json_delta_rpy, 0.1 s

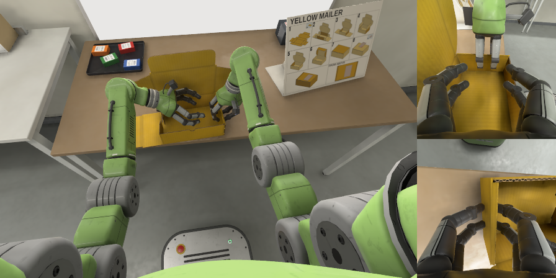R 562 -121 783, -1 22 -97, -4 97 23, 10, tips 19 -10 144, 18 16 144, -18 16 145, -18 -9 144. L 560 -29 843, 4 -86 -51, -100 -5 1, 69, tips 19 43 147, 18 -42 147, -18 -42 146, -18 42 147. Base. Camera 99 -9 1427, 49 -7 -87, -13 -99 0

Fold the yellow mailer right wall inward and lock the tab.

{"right": {"grip": 0.00}, "left": {"position": {"x": 0.0, "y": -12.5, "z": -2.8}, "rotation": {"roll": 1.1, "pitch": -0.1, "yaw": 0.0}}}
